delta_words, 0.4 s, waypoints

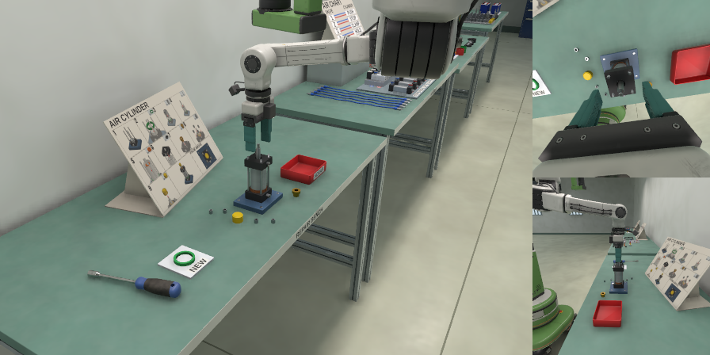R -19 494 1198, 0 100 0, 50 0 86, 72. Base. Camera 684, 0 45 89, 100 -1 0

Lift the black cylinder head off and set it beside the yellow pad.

R down 53 tipaway 0 close 40 B500500500
